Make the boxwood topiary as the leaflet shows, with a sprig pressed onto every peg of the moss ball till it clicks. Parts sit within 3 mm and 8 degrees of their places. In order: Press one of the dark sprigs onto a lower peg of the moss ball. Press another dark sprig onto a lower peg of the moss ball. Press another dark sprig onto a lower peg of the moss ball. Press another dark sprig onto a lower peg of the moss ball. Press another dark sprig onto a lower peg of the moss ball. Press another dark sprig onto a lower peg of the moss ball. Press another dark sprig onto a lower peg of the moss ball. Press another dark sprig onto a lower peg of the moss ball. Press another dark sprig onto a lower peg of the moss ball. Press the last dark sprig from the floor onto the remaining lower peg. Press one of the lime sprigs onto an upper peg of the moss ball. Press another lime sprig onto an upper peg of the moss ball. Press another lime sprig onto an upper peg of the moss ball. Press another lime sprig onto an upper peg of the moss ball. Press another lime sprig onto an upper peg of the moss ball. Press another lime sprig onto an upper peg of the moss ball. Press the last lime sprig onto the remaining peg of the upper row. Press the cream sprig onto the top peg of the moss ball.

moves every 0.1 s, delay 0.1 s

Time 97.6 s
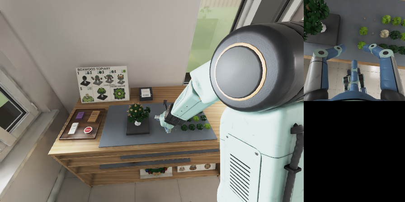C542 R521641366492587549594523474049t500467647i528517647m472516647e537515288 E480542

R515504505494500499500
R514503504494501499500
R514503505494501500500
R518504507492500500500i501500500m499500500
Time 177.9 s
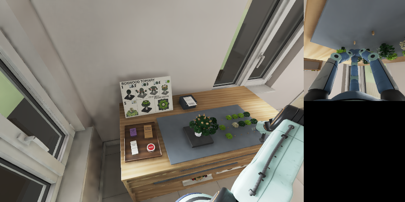C542 R690683382530583547448472581000t500495647i506504647m494504647e616578312 E480542

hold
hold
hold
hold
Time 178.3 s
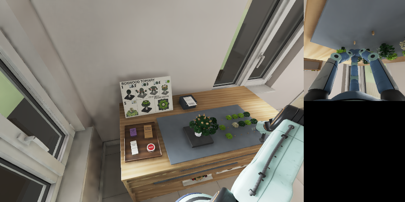C542 R690683382530583547448472581000t500495647i506504647m494504647e616578312 E480542

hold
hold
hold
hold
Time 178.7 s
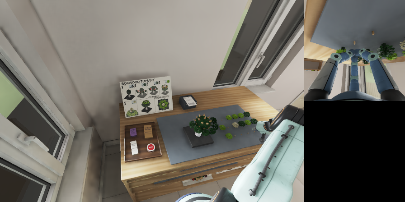C542 R690683382530583547448472581000t500495647i506504647m494504647e616578312 E480542

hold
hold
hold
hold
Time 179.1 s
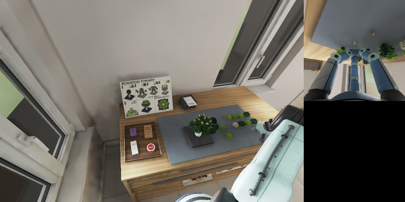C542 R690683382530583547448472581000t500495647i506504647m494504647e616578312 E480542

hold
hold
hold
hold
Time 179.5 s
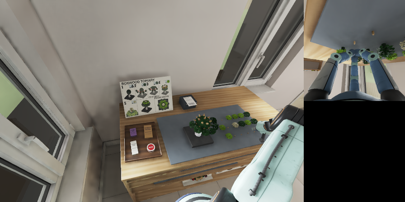C542 R690683382530583547448472581000t500495647i506504647m494504647e616578312 E480542

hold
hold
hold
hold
